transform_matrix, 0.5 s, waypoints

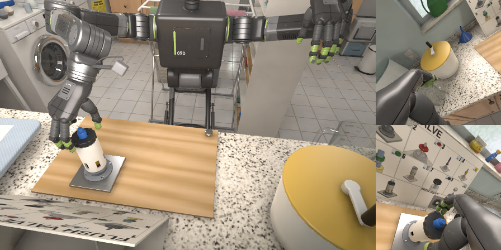R 644 -253 165, -1 0 -100, 87 -49 -1, 70, tips 15 4 125, 24 89 126, 6 90 125, -10 41 65, -22 40 59. L 430 319 306, 0 0 -100, -100 0 0, 96, tips 15 12 123, 21 -106 124, 4 -106 125, -13 -107 122, -28 -104 102. Camera 1012 11 555, -73 -1 -68, -3 100 1
right matrix: 0.492 0.871 -0.007 0.644 0.871 -0.492 -0.001 -0.253 -0.005 -0.006 -1.000 0.165; gripper: 0.070; thumb: 0.015 0.004 0.125; index: 0.024 0.089 0.126; middle: 0.006 0.090 0.125; ring: -0.010 0.041 0.065; little: -0.022 0.040 0.059
left matrix: 0.000 -1.000 -0.002 0.430 -1.000 0.000 0.000 0.319 0.000 0.002 -1.000 0.306; gripper: 0.096; thumb: 0.015 0.012 0.123; index: 0.021 -0.106 0.124; middle: 0.004 -0.106 0.125; ring: -0.013 -0.107 0.122; little: -0.028 -0.104 0.102

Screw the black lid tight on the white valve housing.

right matrix: -0.209 0.978 0.001 0.644 0.978 0.209 0.002 -0.253 0.001 0.001 -1.000 0.165; gripper: 0.056; thumb: 0.015 0.013 0.125; index: 0.024 0.083 0.126; middle: 0.006 0.081 0.126; ring: -0.010 0.040 0.066; little: -0.021 0.039 0.059
left matrix: 0.000 -1.000 -0.001 0.430 -1.000 0.000 0.001 0.319 -0.001 0.001 -1.000 0.306
